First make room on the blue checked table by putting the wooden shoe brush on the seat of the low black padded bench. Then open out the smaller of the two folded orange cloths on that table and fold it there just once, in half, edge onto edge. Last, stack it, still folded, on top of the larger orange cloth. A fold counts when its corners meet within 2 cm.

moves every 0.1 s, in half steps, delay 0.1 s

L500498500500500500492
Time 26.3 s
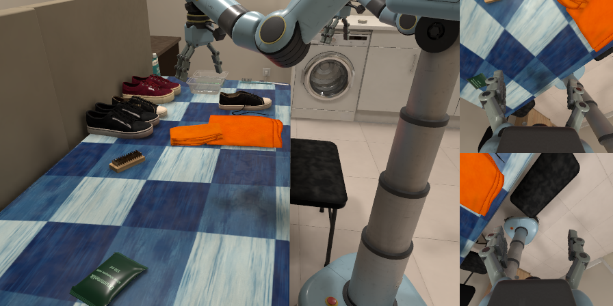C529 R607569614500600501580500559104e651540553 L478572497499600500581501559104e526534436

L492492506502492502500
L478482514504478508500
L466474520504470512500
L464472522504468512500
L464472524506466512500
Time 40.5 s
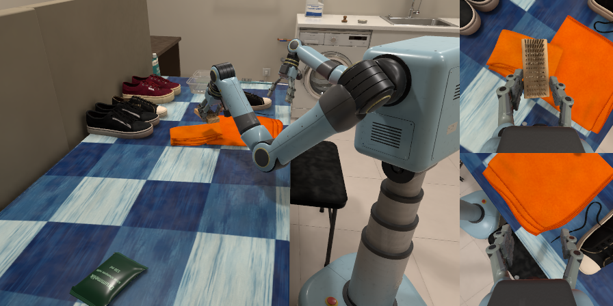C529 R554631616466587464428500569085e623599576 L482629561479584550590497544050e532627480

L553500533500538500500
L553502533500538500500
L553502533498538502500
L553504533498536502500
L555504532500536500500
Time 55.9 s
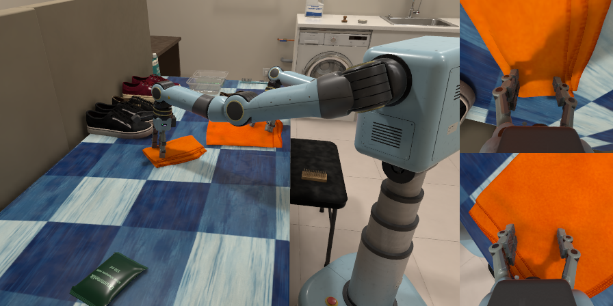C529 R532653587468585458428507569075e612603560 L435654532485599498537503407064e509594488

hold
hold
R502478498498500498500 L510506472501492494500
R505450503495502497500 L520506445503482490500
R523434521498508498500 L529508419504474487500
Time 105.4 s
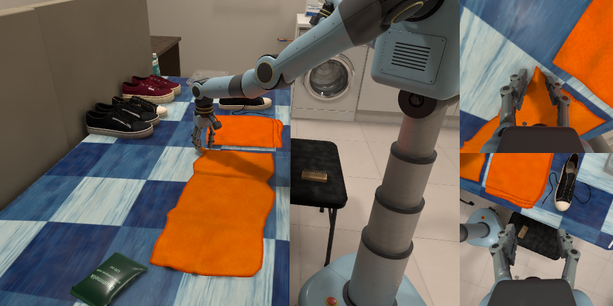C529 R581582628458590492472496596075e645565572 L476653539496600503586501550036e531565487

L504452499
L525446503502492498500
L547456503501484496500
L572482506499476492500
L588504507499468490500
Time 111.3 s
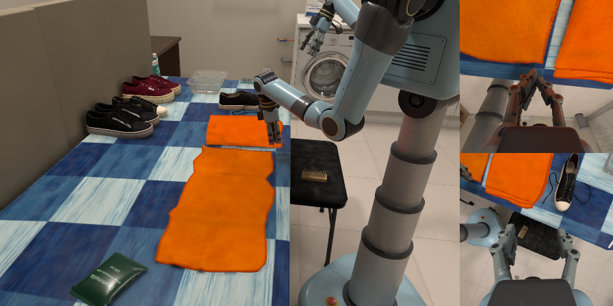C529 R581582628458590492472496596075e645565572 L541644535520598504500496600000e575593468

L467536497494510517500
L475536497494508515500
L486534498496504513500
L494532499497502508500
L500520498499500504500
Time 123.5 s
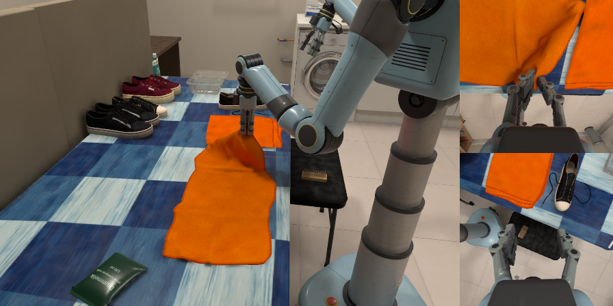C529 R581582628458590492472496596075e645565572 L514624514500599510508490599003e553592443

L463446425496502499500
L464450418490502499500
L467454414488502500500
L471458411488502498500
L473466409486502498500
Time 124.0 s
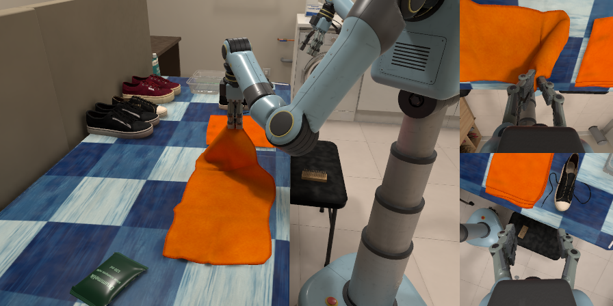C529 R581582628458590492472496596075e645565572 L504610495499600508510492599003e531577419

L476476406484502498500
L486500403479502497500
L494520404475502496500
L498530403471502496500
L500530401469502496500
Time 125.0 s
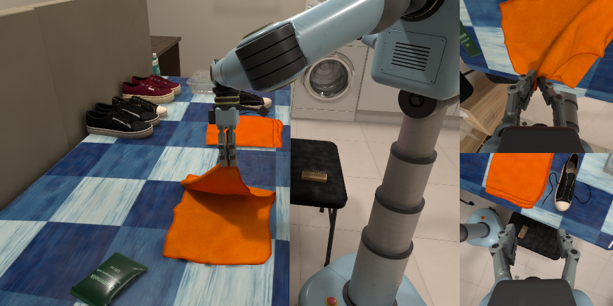C529 R581582628458590492472496596075e645565572 L499616444504594467516532594003e515531392

L525564434497500490500
L524560432497500492500
L526558428497502494500
L526558426
L528556431500500502500
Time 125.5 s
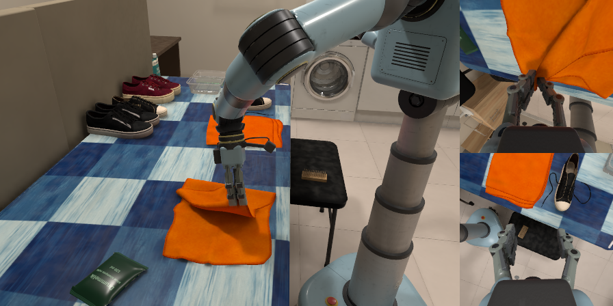C529 R581582628458590492472496596075e645565572 L506633425511593464519533592003e517528388

L528550441505500507500
L524540454507502509500
L515522476
hold
hold
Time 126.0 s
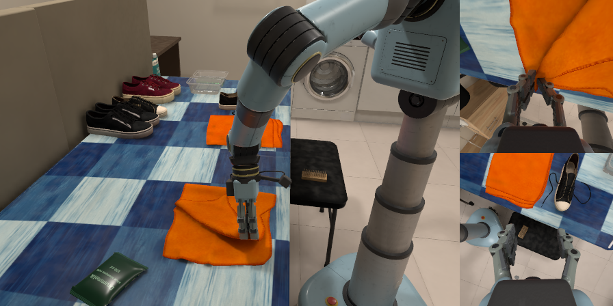C529 R581582628458590492472496596075e645565572 L512645412507594468518531593003e520527384

L500498500
hold
L507506495502498502500
L516518488508494503500
L524528486514492502500
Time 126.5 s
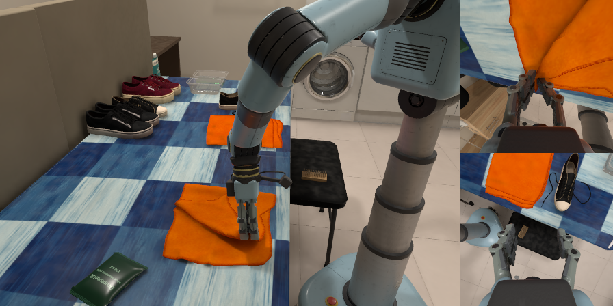C529 R581582628458590492472496596075e645565572 L512645411507594468518530594003e520527384

L525534490521492503500
L518528495519496503500
L508514499510498501500
L502502500
hold
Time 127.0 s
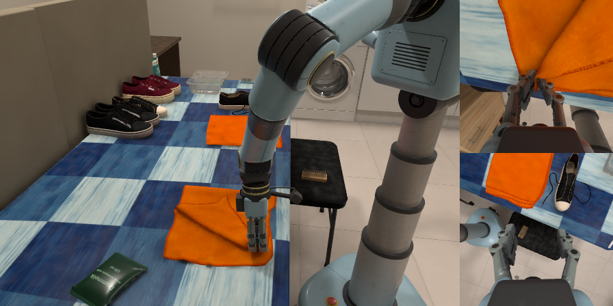C529 R581582628458590492472496596075e645565572 L517652409507598481513518598003e524527381

hold
hold
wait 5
L500500500500500500526
hold
hold
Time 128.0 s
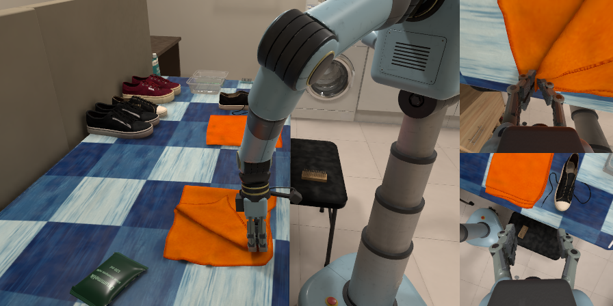C529 R581582628458590492472496596075e645565572 L517652409507598481512518598003e524527381

hold
hold
hold
hold
hold
L502498500
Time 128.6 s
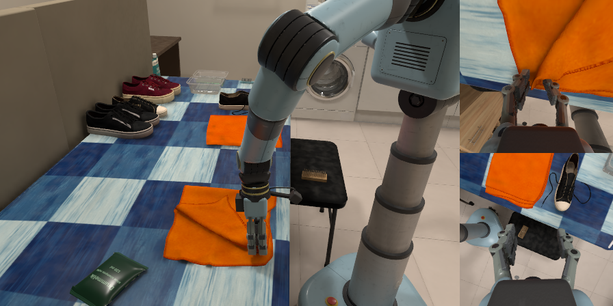C529 R581582628458590492472496596075e645565572 L517652409507598481512518598030e524527381

L502494486492500499500
L501488465479500497500
L501472462471500496500
L502456471465500497500
L500446484462502499500
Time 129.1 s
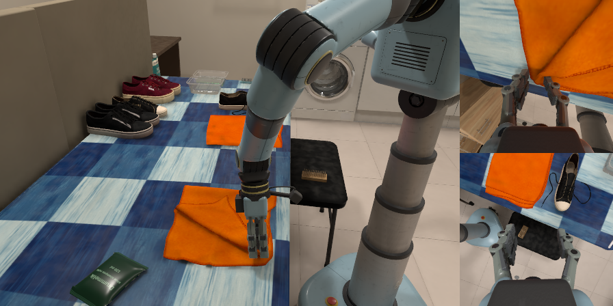C529 R581582628458590492472496596075e645565572 L517650405508596472512527596030e522526382

L499444490462502499500
L496452499471506496500
L493466509483512492500
L488482518496520488500
L487494524508526487500
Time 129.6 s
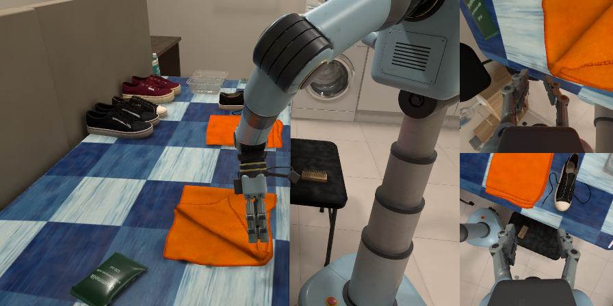C529 R581582628458590492472496596075e645565572 L516637403509583445518553583030e523530383

L484502529514528484500
L484506533514528484500
L483508537516528484500
L483508537516530484500
L483506537516530486500
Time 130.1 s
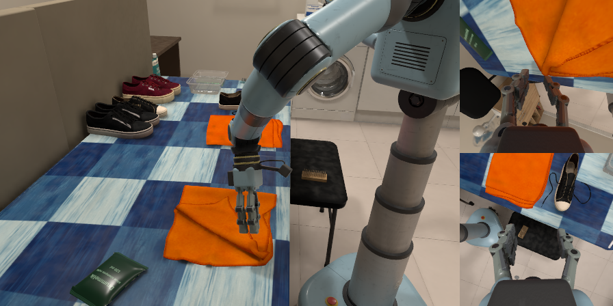C529 R581582628458590492472496596075e645565572 L513637409508587451542542580030e522531383

L483506537516530488500
L481506537515532490500
L483506537515532490500
L483504537517532490500
L483502537517532490500
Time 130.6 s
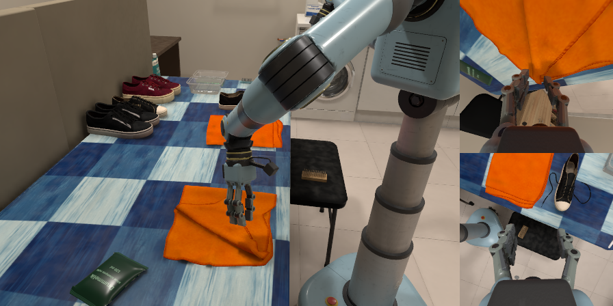C529 R581582628458590492472496596075e645565572 L508639420507592462570523567030e525537383

L483502537515532490500
L483502539515532492500
L481502537515532494500
L481500537516532496500
L483500539514534496500
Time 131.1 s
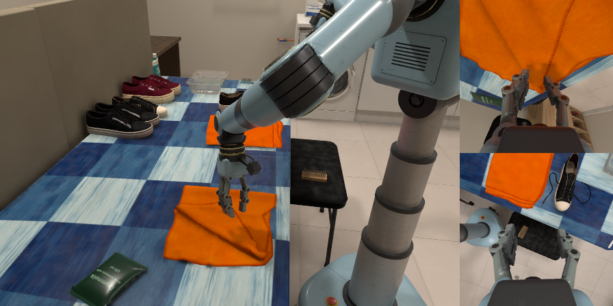C529 R581582628458590492472496596075e645565572 L503640430505596473589508546030e525541384

L483500539514534496500
L483498539516534496500
L481496539516534496500
L482496541514534498500
L482496541512534500500
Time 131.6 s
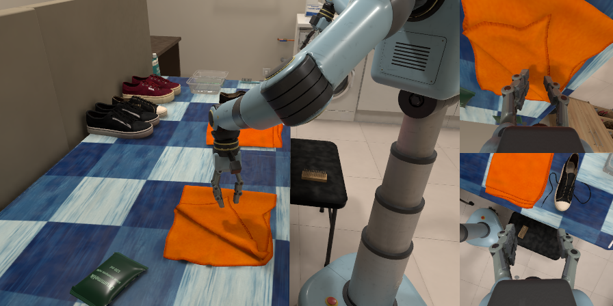C529 R581582628458590492472496596075e645565572 L498640440503599485599499516030e526545386

L483496539512534500500
L483494539514534500500
L484494541514534500500
L483494539514532500500
L488496528510522501500
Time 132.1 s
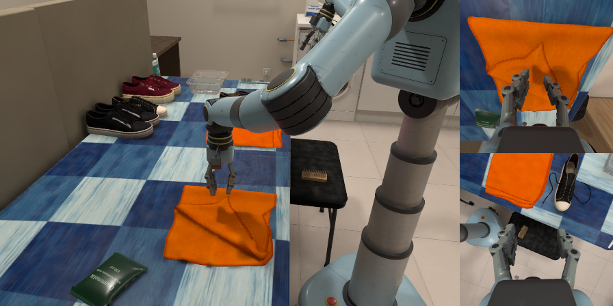C529 R581582628458590492472496596075e645565572 L494639450501600495599498488030e527550389

L496498513504510501500
hold
hold
L507514509500510500506
L515530520500520500500
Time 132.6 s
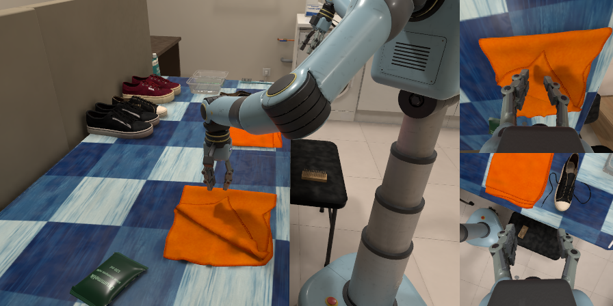C529 R581582628458590492472496596075e645565572 L492638455500600500597500474030e527552390

L520542529500524500500
L520544529500524500500
L517540522500518500500
L510536513500510502500
L505532505
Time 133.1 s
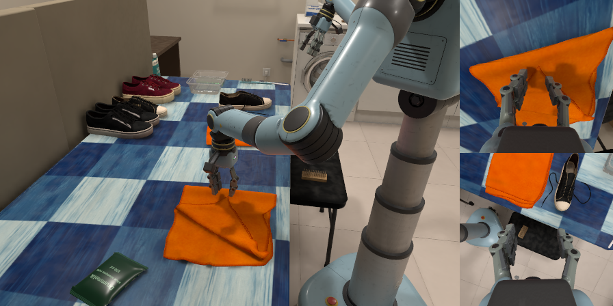C529 R581582628458590492473496596075e645565572 L496648461501600500590499457036e538570397

L502530502
L500518500500500500500
hold
hold
hold
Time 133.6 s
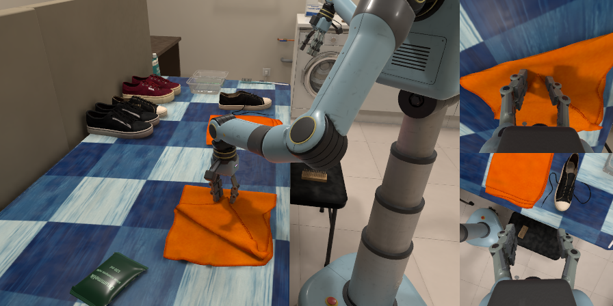C529 R581582628458590492472496596075e645565572 L496654462501600500589499455036e541574400

hold
L502500500500500500490
L502500500500500500490
L500500498500500500490
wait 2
L502498500500500500490
L502498500500500500490
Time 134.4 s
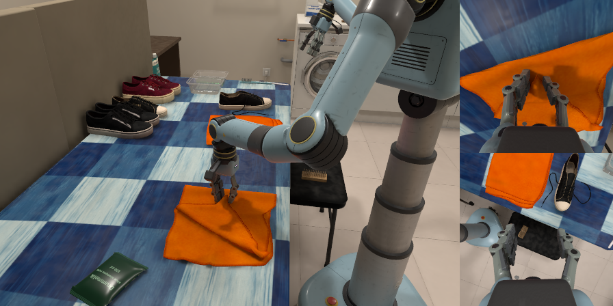C529 R581582628458590492472496596075e645565572 L496654461501600500589499455026e541574400

L500500500500500500490
L500500500500500500491
L500500500500500500493
hold
L500498500500500500495
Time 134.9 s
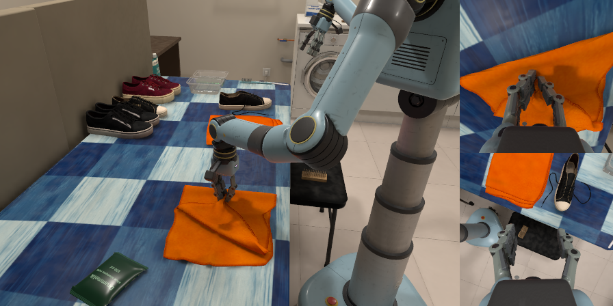C529 R581582628458590492472496596075e645565572 L496654461501600500589499455004e541574400

hold
hold
hold
hold
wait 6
L497474492500488500500
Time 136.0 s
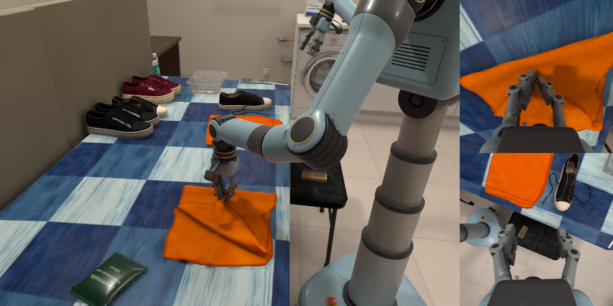C529 R581582628458590492472496596075e645565572 L496654461501600500589499455002e541574400

L491450483500474500500
L487442478500468500500
L484450476498464498500
L482456474496462499500
L480460473496462499500
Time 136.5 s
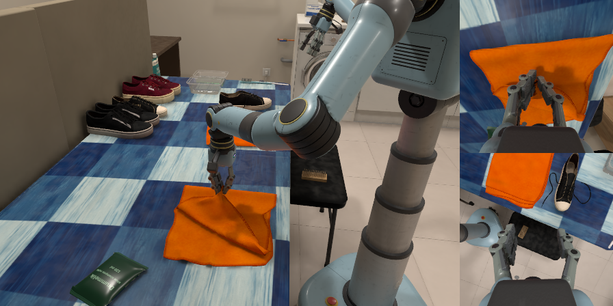C529 R581582628458590492472496596075e645565572 L494644457500600500597500475002e533562393

L482460472496462499500
L482462472496462499500
L480462473496462499500
L480464473496462499500
L480472471492464499500
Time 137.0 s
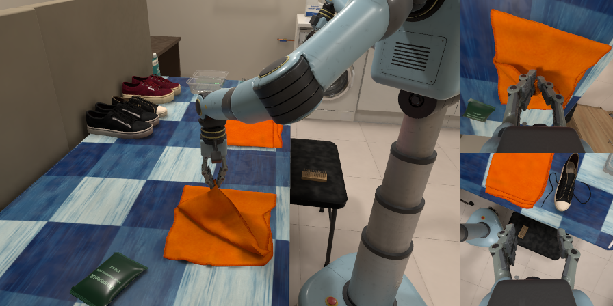C529 R581582628458590492472496596075e645565572 L489634450502600496599499510002e522543389

L477480469488466500500
L477484467486466500500
L477484467484464500500
L479484469484464500500
L481484468484466500500
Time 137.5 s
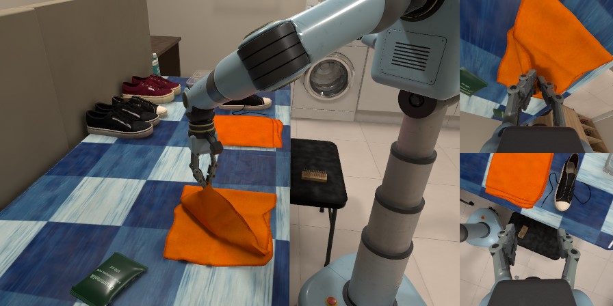C529 R581582628458590492472496596075e645565572 L483628442505599487591501542002e516532391

L481482468486466500500
L481484468486466500500
L482490470490464499500
L484500470494464501500
L483510468496464503500
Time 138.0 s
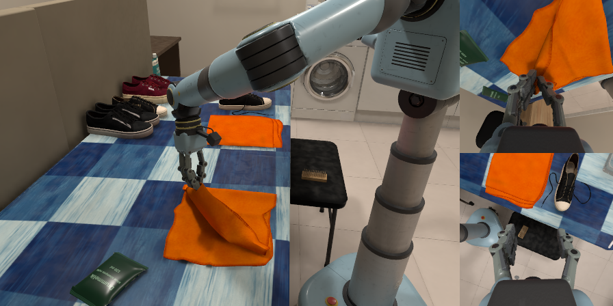C529 R581582628458590492472496596075e645565572 L478624434511597478573508568001e516532392

L483516466500464502500
L481518466502462502500
L479516465502462502500
L479516465501462504500
L481516464501464506500
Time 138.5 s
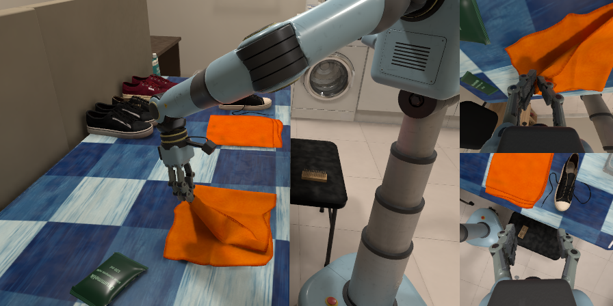C529 R581582628458590492472496596075e645565572 L473628426516597482548508587001e516533391

L483520468503464508500
L484524472503464510500
L486532476506464511500
L489536477506466513500
L488536475506466515500
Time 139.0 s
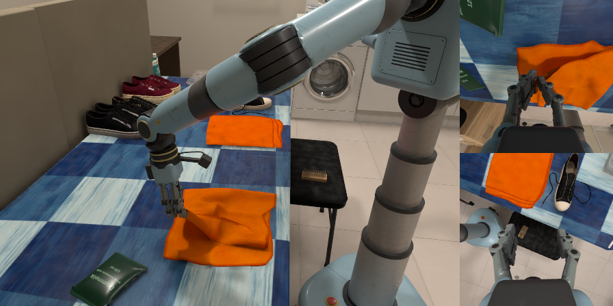C529 R581582628458590492472496596075e645565572 L468634417515598491513507599001e517534390

L488534475507466517500
L488532473507466517500
L486530472506466515500
L486532474503466510500
L489534479501468504500
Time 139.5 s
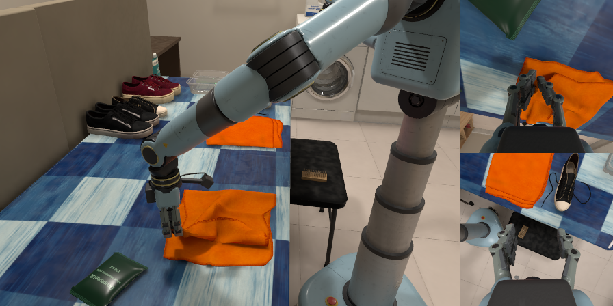C529 R581582628458590492472496596075e645565572 L465643410502600500481501598001e520536387

L497524490500478502500
hold
hold
L500498500
hold
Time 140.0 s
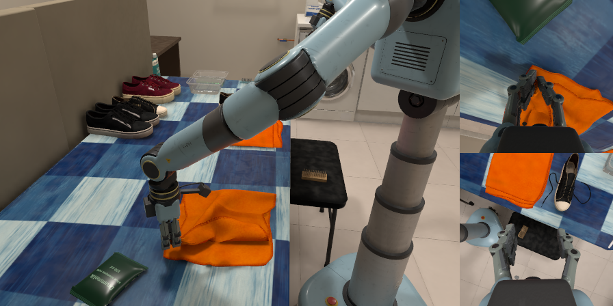C529 R581582628458590492472496596075e645565572 L464648408500600500466500594001e523543388

L500500500
hold
hold
hold
hold
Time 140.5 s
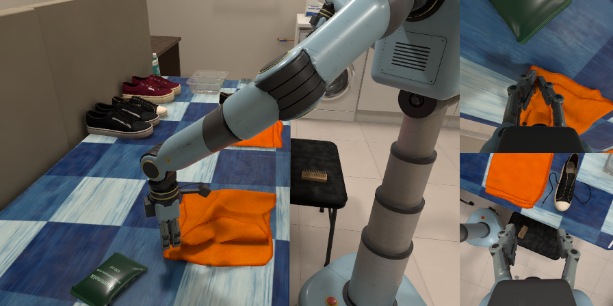C529 R581582628458590492472496596075e645565572 L463648408500600500466500594001e523543388

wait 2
L495508497500502500500
L493518495
L491524495500504500500
L493522495
L498514498500504500500
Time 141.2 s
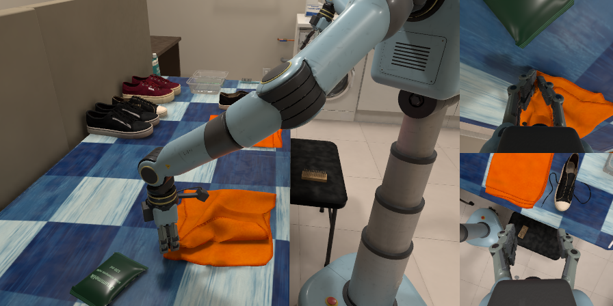C529 R581582628458590492472496596075e645565572 L462652407501600501467500595001e525548390

hold
hold
hold
hold
hold
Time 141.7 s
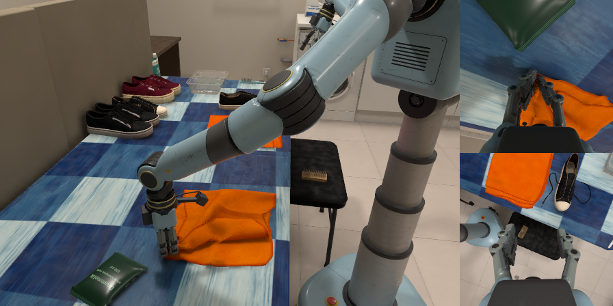C529 R581582628458590492472496596075e645565572 L462653407501600500469500595001e525551391

hold
L500498498500500500534
hold
L500500500
hold
hold
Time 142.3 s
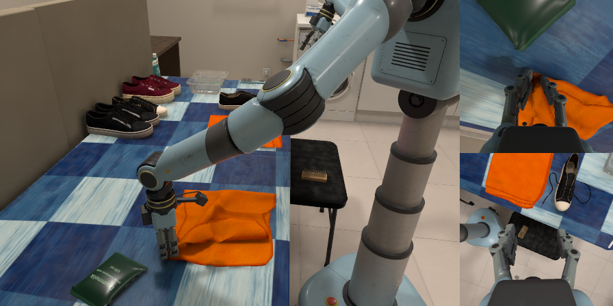C529 R581582628458590492472496596075e645565572 L462653406501600500469500595023e525551391

hold
L500486500500500498500
L502462500499500494500
L506436499496500486500
L516418500495502480500
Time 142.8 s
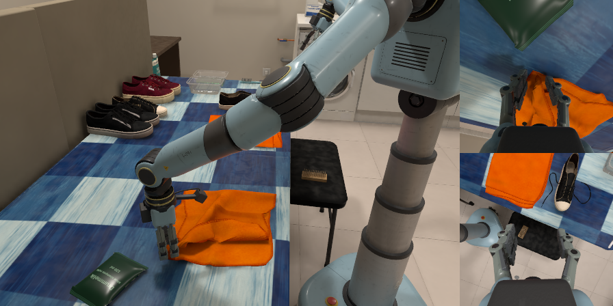C529 R581582628458590492472496596075e645565572 L462650407503600500469501595036e524548390

L531428504493508479500
L550462509486520484500
L564494511482528488500
L575510513482532490500
L579514515483532492500
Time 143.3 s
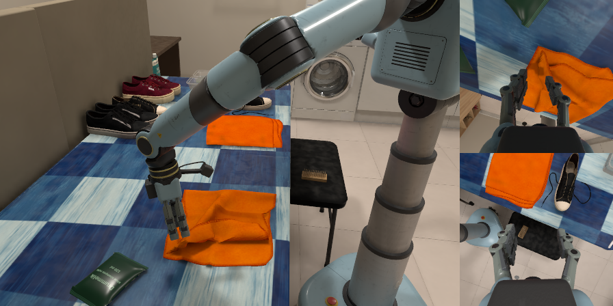C529 R581582628458590492472496596075e645565572 L469637408515598491479512597036e517530389

L579514517483532494500
L581510519487534496500
L584506520490536499500
L584500524492536501500
L587496532494534501500
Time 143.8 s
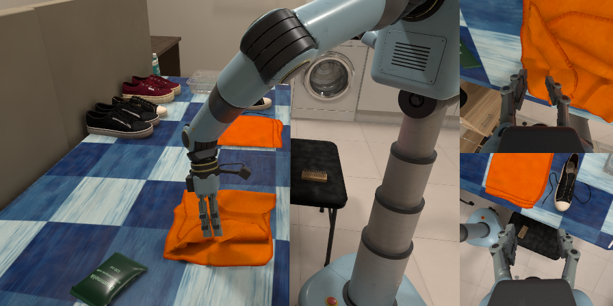C529 R581582628458590492472496596075e645565572 L492641413512595471513528595036e517527388

L588490536498534502500
L591484539505534505500
L585480540509530505500
L572482536508524501500
L550488525506516501500
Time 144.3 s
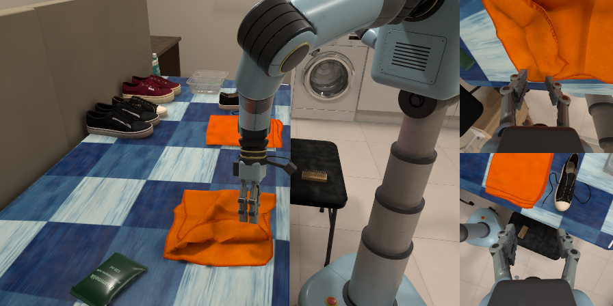C529 R581582628458590492472496596075e645565572 L515638423498595470540529587036e516523388

L526494512
hold
hold
hold
L493506505497498505510
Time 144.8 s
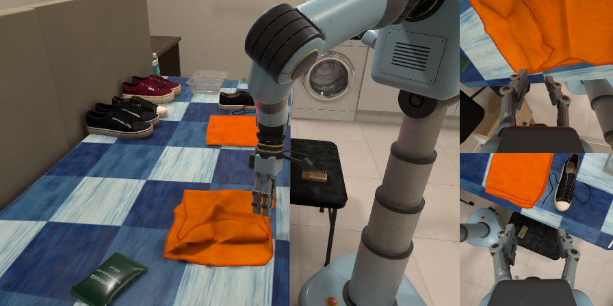C529 R581582628458590492472496596075e645565572 L522636426495596472546527585036e519526385

L492514513493494507500
L495520521493492509500
L495520523491492509500
L488524530488490514500
L485530537484486518500
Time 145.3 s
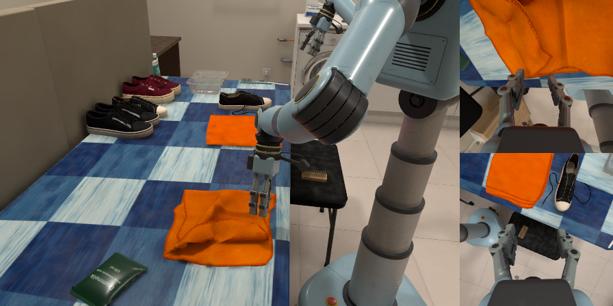C529 R581582628458590492472496596075e645565572 L520640430491594467540533585046e540552379

L492522527488490514500
L498508514493496507500
hold
hold
L502514498
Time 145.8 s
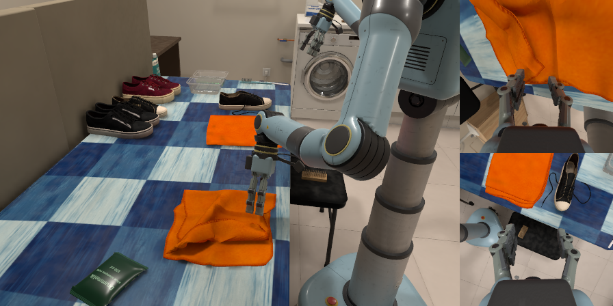C529 R581582628458590492473496596075e645565572 L518644435486590459531544584046e556573388

L501526496
L499532494
L497528496
L500518498
hold
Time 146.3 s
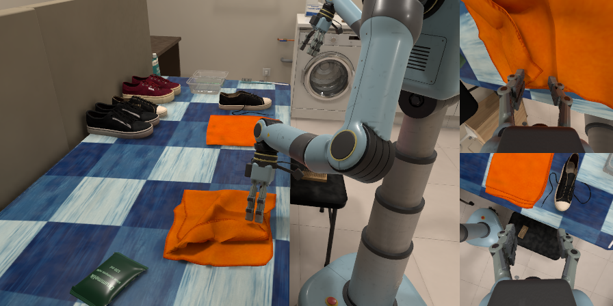C529 R581582628458590492472496596075e645565572 L518650434486590459531544584046e560576390

hold
hold
L500500500500500500460
L500500500500500500460
L500500500500500500460
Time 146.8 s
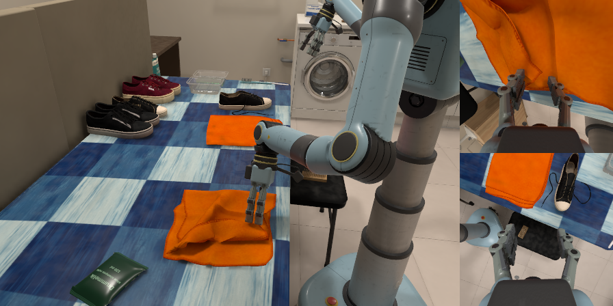C529 R581582628458590492472496596075e645565572 L518651434486590459531544584042e560576390

L500498500500500500464
hold
hold
hold
hold
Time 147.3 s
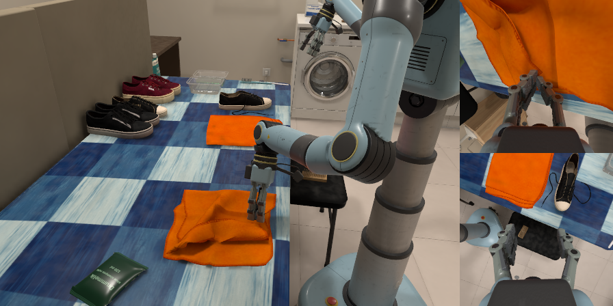C529 R581582628458590492472496596075e645565572 L518651434486590459531544584000e560576390

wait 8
L501486496
L501474494
L501468492
L501470492
L499480494
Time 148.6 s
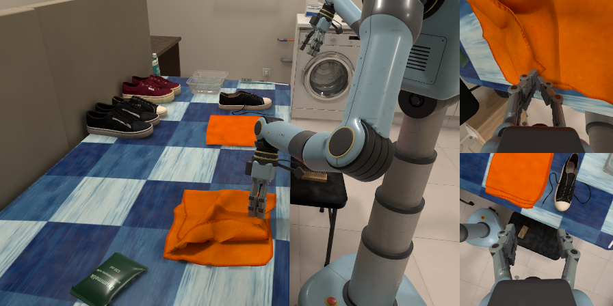C529 R581582628458590492472496596075e645565572 L518646434486590459531544585000e557572387

hold
hold
hold
L500500500505486503540
L500500500509472505540
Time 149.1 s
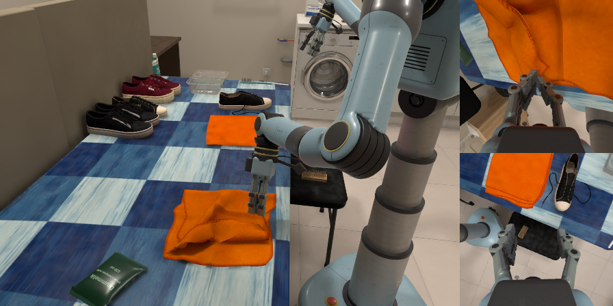C529 R581582628458590492472496596075e645565572 L518644433486590459530544585000e554570386

L498498498511466505540
L498498498511466505535
L500500500509466507500
L500500500509466507500
L500498500511468505500
